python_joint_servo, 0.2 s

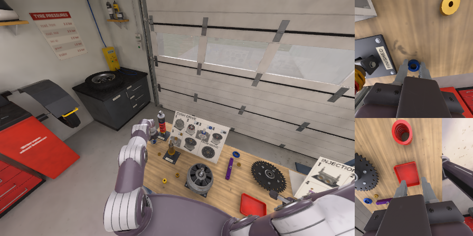R joints 60 14 32 121 1 13 47, 197 -420 180, 0 1 -100, -96 29 0, 40. L joints 17 82 11 41 0 46 -143, 571 346 16, 0 0 -100, -81 59 0, 31. Torso joints 780. Base. Camera 23 17 880, 71 15 -69, 21 -98 0
right.servo_j([1.041, 0.246, 0.564, 2.117, 0.011, 0.220, 0.813])
right.gripper.move(0.040)
left.servo_j([0.299, 1.425, 0.200, 0.707, -0.001, 0.807, -2.495])
left.gripper.move(0.031)
torso.move(0.780)
base.move(0.000, 0.000, 0.000)

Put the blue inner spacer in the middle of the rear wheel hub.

right.servo_j([1.042, 0.246, 0.564, 2.117, 0.012, 0.220, 0.812])
left.servo_j([0.300, 1.355, 0.221, 0.758, -0.001, 0.805, -2.496])
left.gripper.move(0.017)
base.move(0.000, 0.000, 0.001)
